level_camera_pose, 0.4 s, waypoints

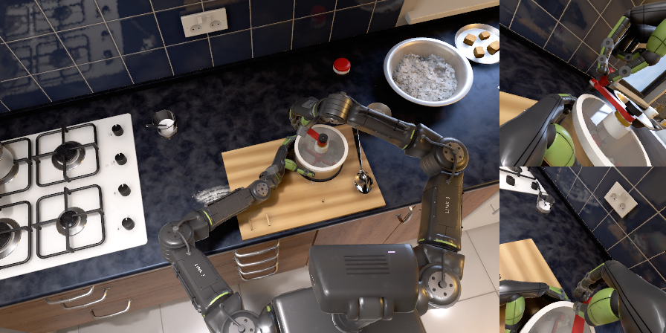R 110 1088 679, 1 100 -1, -63 1 78, 5, tips 15 37 124, 23 57 125, 7 56 125, -10 40 66, -22 39 59. L 135 1196 643, 94 26 23, 24 0 -97, 96, tips 15 27 114, 21 -115 119, 4 -113 121, -12 -113 118, -28 -105 102. Base. Camera 1263, -4 89 45, 100 4 0
R527772420501600499437501578005t500500500i500500500m500500500r500500500l500500500 L534799411594526523524500403096t500500500i500500500m500500500r500500500l500500500 B500500500

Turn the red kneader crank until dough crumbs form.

R545772433500600500438500578005m499501500 Lt500499500i500507503m500502500r500501500
